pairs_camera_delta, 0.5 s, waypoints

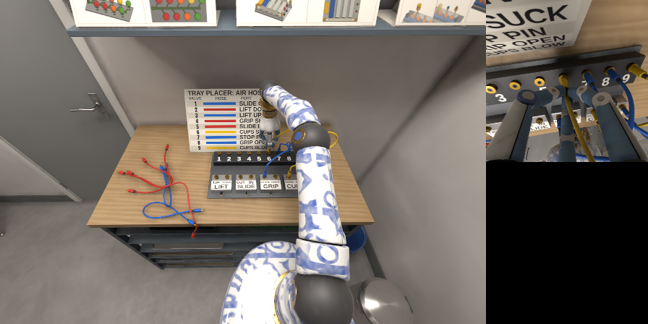R 124 -78 896, 10 76 64, 80 32 -50, 4, tips 0 -11 146, 6 6 146, -8 5 147. Base. Head 0 50. Camera 734, 0 -64 -77

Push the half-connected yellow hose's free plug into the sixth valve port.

position x=+0 y=+10 z=+12 grip=-4 thumb thumb_x=+0 thumb_y=+5 thumb_z=+1 index index_x=+2 index_y=-7 index_z=+0 middle middle_x=+2 middle_y=-4 middle_z=-2 | base forward=+0 left=+0 turn_left=+0.0
